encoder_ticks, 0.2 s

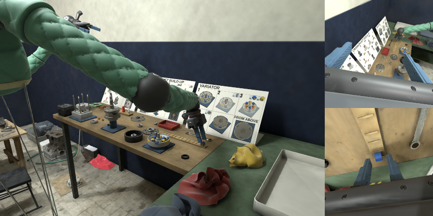R joints 36 53 -55 82 -138 84 -64, 755 -575 42, 1 -36 -93, 100 3 0, 32. L joints 31 40 2 112 -79 78 -41, 744 321 600, 35 -89 -30, -94 -33 -13, 110. Torso joints 884. Base. Camera -143 -1101 534, 71 63 -30, 66 -75 -1
2463,2655,1418,2986,482,3000,1314,32,2396,2506,2068,3319,1145,2936,1587,110,884,0,0,2048

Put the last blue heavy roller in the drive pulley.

2460,2653,1415,2976,479,2988,1311,32,2396,2506,2068,3320,1145,2936,1587,110,884,0,0,2048
